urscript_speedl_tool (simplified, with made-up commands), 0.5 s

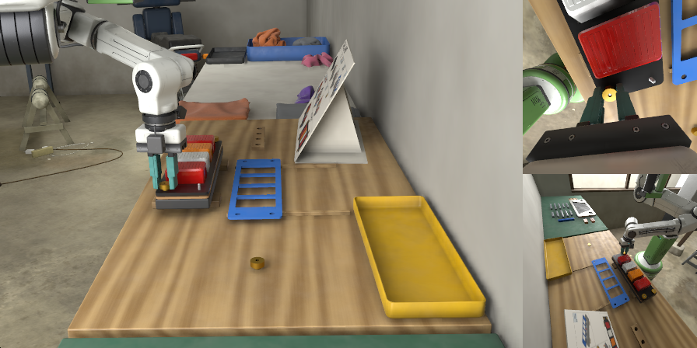R -217 460 1213, 0 100 0, 99 0 -15, 25. Base. Camera 533, -1 35 94, 100 3 0

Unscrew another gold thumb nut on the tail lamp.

speedl(in_tool([0.001, 0.000, 0.000, 0.01, 0.00, -2.22]), a=5)
rq_move(255)
set_base([0.000, 0.000, 0.000])
